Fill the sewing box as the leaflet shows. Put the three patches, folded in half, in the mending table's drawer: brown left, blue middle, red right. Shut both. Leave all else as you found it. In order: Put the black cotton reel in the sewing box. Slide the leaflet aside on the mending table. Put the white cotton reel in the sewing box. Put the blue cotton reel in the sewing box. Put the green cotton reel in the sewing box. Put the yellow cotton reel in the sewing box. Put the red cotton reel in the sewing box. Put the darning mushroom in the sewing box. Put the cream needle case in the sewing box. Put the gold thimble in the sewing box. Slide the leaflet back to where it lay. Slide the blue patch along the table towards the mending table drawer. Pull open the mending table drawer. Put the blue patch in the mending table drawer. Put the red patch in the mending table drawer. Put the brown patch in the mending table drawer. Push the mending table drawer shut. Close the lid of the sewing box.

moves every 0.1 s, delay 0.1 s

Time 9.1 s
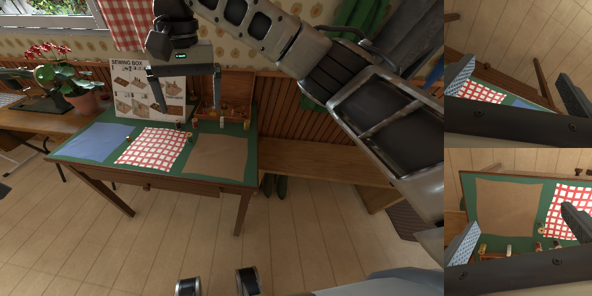C546 R482549327500600500401500485110e546524314 L399556275500600500401500485110e382498204 E492546

R499500500 B500500580
B500500582
B500500583
B500500582
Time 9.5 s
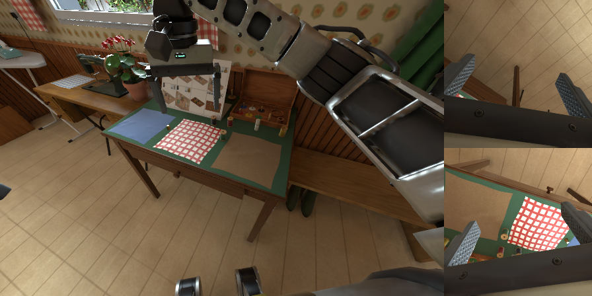C546 R481549327500600500401500485110e542524315 L399556274500600500401500485110e383498200 E492546

B500500582
B500500581
B500500579
B500500576
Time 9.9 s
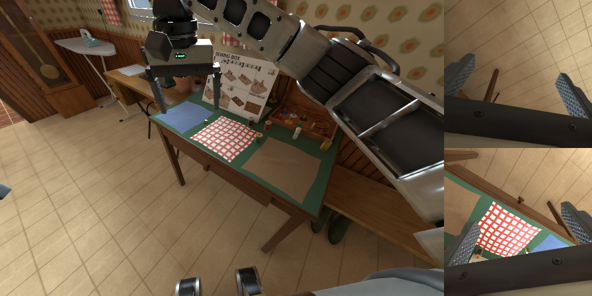C546 R481549327500600500401500485110e546524314 L399556274500600500401500485110e382498204 E492546

B500500573
B500500569
B500500565
R501500500 B500500560
